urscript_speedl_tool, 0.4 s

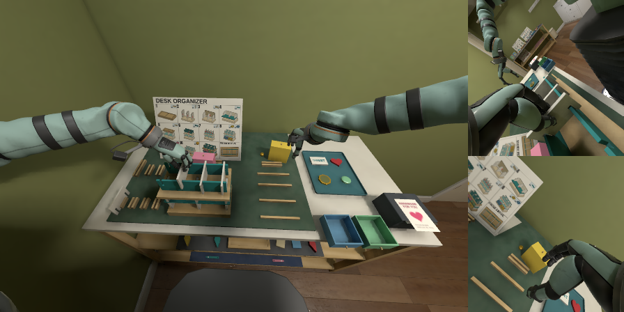R 210 398 403, -9 100 0, 4 0 100, 50, tips 13 8 105, 18 70 106, 3 70 106. L -165 387 308, 4 100 2, -100 3 8, 1, tips 12 -33 105, 17 -46 105, 3 -46 105. Base. Camera 1419, 0 73 68, 100 0 0

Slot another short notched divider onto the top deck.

speedl(in_tool([0.000, 0.000, 0.000, 0.00, 0.00, 0.00]), a=5) # right
rq_move(97) # right
set_thumb([0.000, 0.000, 0.000]) # right
set_index([0.000, 0.000, 0.000]) # right
set_middle([0.000, 0.000, 0.000]) # right
speedl(in_tool([0.001, -0.001, 0.010, 0.00, 0.00, 0.00]), a=5) # left
rq_move(255) # left
set_thumb([0.000, 0.000, 0.000]) # left
set_index([0.000, 0.000, 0.000]) # left
set_middle([0.000, 0.000, 0.000]) # left
set_base([0.000, 0.000, 0.000])
